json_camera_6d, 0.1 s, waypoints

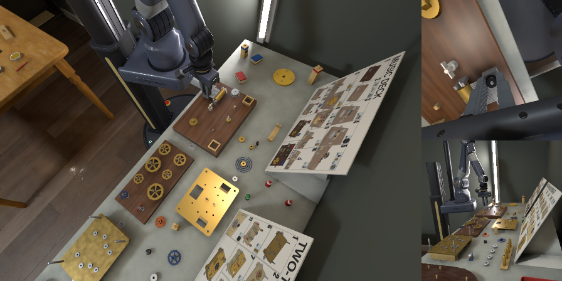R -17 -194 816, 8 43 90, -70 -62 36, 17. Base. Camera 720, -8 -42 -90
{"arm": {"position": [-0.017, -0.194, 0.816], "rotation": [-0.713, 0.656, -0.248, -0.696, -0.621, 0.360], "gripper": 0.017}, "base": [0.000, 0.000, 0.000]}

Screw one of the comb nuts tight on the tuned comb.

{"arm": {"position": [-0.017, -0.194, 0.816], "rotation": [-0.985, -0.096, 0.141, 0.147, -0.898, 0.414], "gripper": 0.010}, "base": [0.000, 0.000, 0.000]}
